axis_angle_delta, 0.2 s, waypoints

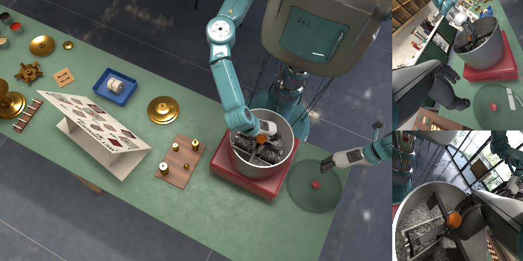R 476 -5 252, 1 1 -100, -50 86 0, 56, tips 15 11 124, 21 82 126, 4 83 126. L 474 257 284, 0 0 -100, -60 80 0, 56, tips 15 -11 124, 21 -82 125, 4 -82 125. Base. Camera 987 14 1360, -35 -20 -92, -47 88 -2

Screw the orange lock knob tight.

right position: 0.0 0.0 -0.1; rotation: -0.45 -0.47 -0.76 0.1; gripper: 4.7; thumb: 0.0 0.6 0.0; index: 0.0 -0.5 0.0; middle: 0.0 -0.5 0.0
left position: 0.0 0.0 0.0; rotation: 0.16 0.01 0.99 0.4; gripper: 5.5; thumb: 0.0 -0.1 0.0; index: 0.0 0.1 0.0; middle: 0.0 0.0 0.0
base: 0.0 0.0 0.0
